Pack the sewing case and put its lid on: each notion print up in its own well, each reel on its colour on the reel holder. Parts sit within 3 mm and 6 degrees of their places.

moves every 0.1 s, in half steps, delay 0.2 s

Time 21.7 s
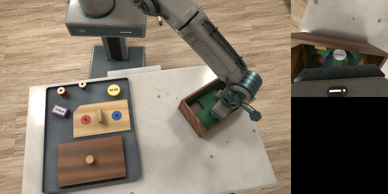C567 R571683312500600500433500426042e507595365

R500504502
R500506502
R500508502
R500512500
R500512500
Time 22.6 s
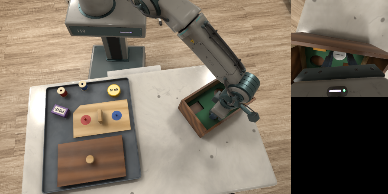C567 R571687312500600500433501426042e507596365

R500504500500500500514
R500504500500500500510
hold
hold
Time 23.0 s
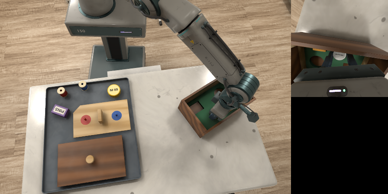C567 R571687312500600500433500426044e507597365

R500496502
R500480500
R500456500
R498424500
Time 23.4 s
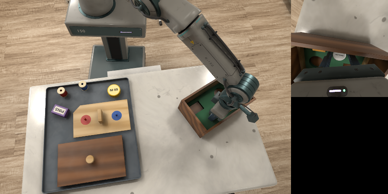C567 R571688312500600500433500426052e507597365

R494408501
R481414504
R463436508
R432466515
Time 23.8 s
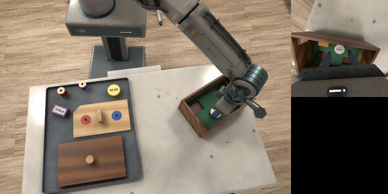C567 R571674312501600500433500426052e505590366

R407490521500500500516e431422507
R391502525e425424508
R389506525
R389506527
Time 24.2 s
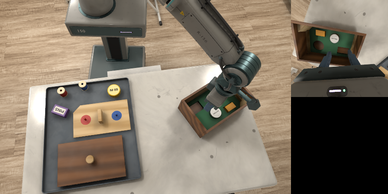C567 R559666315501600500433500426067e495575369

R389506529
R389504527
R389506527
R389508525
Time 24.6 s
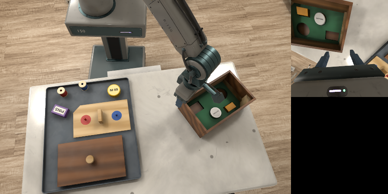C567 R535667320501600500433500426068e481562373

R389508527
R389506527
R389506527
R387506525
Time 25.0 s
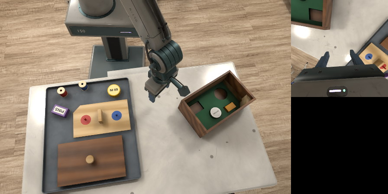C567 R513669326501600500433500426068e468553378

R387508525
R391506523
R399510522
R420520518
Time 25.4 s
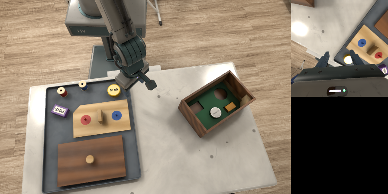C567 R489670331501600500433500426068e457547383

R442530514
R469530507
R488524503
R498514502
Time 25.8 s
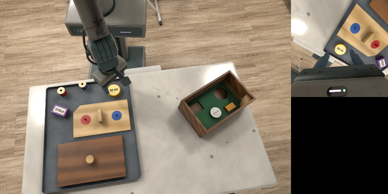C567 R472674335501600500433501426068e450546385

hold
hold
R500504502
R502516502
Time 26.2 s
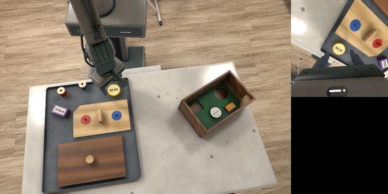C567 R471677335501600500433500426068e450547383

R502532504
R502542502
R502544502
R500534502
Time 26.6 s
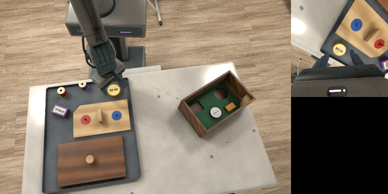C567 R471681336500600500433500426068e451548381

R500522502
R498510500
hold
hold
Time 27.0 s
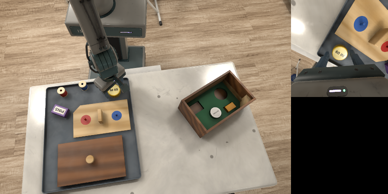C567 R471688336500600500433500426068e453552375

hold
R500500500500500500460
R500500500500500500460
R500500500500500500460
